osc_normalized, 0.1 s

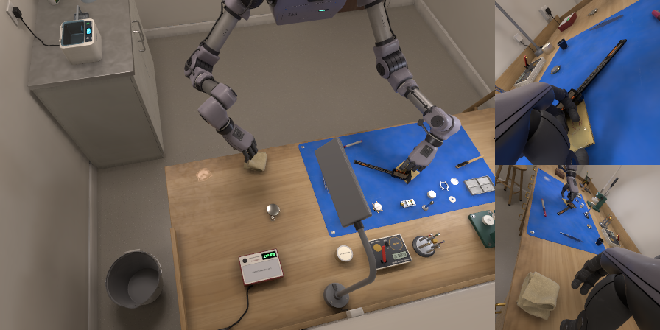R 470 -340 141, 0 0 -100, 54 84 0, 44, tips 15 17 124, 23 76 125, 5 77 125, -13 76 121, -34 77 109. L 612 332 4, 1 -2 -100, -58 82 -2, 23, tips 15 -20 108, 23 -72 109, 5 -44 74, -11 -40 66, -27 -38 59. Base. Camera 1087 -490 1178, -46 13 -88, 23 97 2

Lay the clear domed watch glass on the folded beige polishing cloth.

[0.000, 0.000, 0.000, 0.000, 0.000, 0.000, 0.09, 0.000, 0.000, 0.000, 0.000, 0.000, 0.000, 0.000, 0.000, 0.000, 0.000, 0.000, 0.000, 0.000, 0.000, 0.000, 0.000, 0.000, -0.007, 0.000, 0.000, 0.000, 0.53, 0.000, 0.000, 0.000, 0.000, 0.000, 0.000, 0.000, 0.000, 0.000, 0.000, 0.000, 0.000, 0.000, 0.000, 0.000, 0.000, 0.000, 0.000]
